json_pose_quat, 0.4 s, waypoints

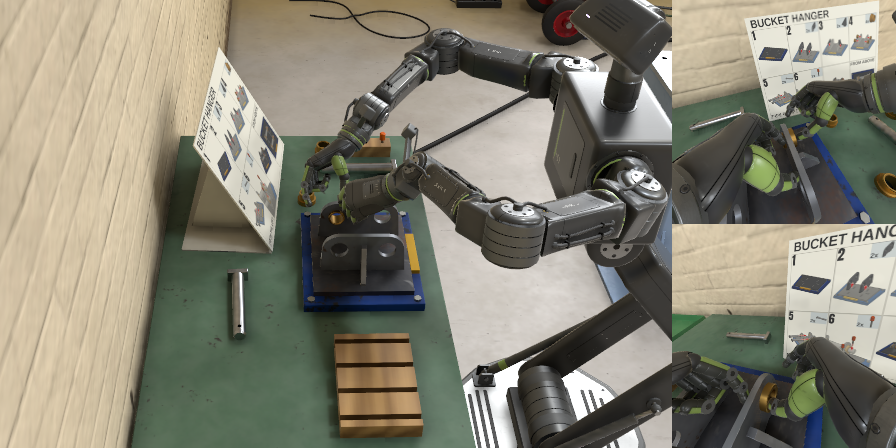R 585 -25 951, -2 70 -71, 100 3 0, 34, tips 14 13 124, 15 80 125, 7 44 74, -10 40 66, -21 39 60. L 512 17 967, 0 -51 -86, -100 -1 1, 29, tips 15 -17 124, 15 -77 125, 7 -44 74, -10 -40 66, -21 -39 60. Base. Camera 646 1501 2072, -4 -79 -61, -100 3 3
{"right": {"position": [0.585, -0.025, 0.951], "rotation": [0.274, -0.645, -0.663, -0.264], "gripper": 0.034, "thumb": [0.014, 0.013, 0.124], "index": [0.015, 0.080, 0.125], "middle": [0.007, 0.044, 0.074], "ring": [-0.010, 0.040, 0.066], "little": [-0.021, 0.039, 0.060]}, "left": {"position": [0.512, 0.017, 0.967], "rotation": [0.188, 0.688, -0.677, 0.184], "gripper": 0.029, "thumb": [0.015, -0.017, 0.124], "index": [0.015, -0.077, 0.125], "middle": [0.007, -0.044, 0.074], "ring": [-0.010, -0.040, 0.066], "little": [-0.021, -0.039, 0.060]}, "base": [0.000, 0.000, 0.000]}

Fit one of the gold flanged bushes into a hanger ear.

{"right": {"position": [0.584, -0.021, 0.951], "rotation": [0.274, -0.645, -0.663, -0.265], "thumb": [0.016, 0.013, 0.124], "index": [0.014, 0.080, 0.126], "middle": [0.007, 0.044, 0.075], "ring": [-0.010, 0.041, 0.065]}, "left": {"position": [0.512, 0.018, 0.967], "index": [0.015, -0.078, 0.126]}}
